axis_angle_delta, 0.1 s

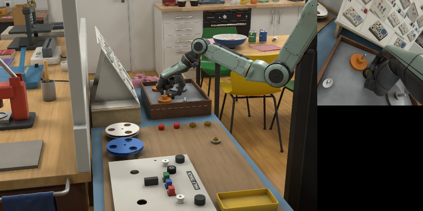R 120 -622 59, 1 -4 -100, 26 -96 5, 2, tips 22 40 128, 24 69 130, 8 54 76, -14 52 68. Base. Camera 1725 138 656, -84 -43 -34, -45 89 -2

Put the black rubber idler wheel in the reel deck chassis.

position: 0.0 0.0 0.0; gripper: 0.0; thumb: 0.0 0.0 0.0; index: 0.0 -0.1 0.0; middle: 0.0 0.0 0.0; ring: 0.0 0.0 0.0
base: 0.0 0.0 0.0
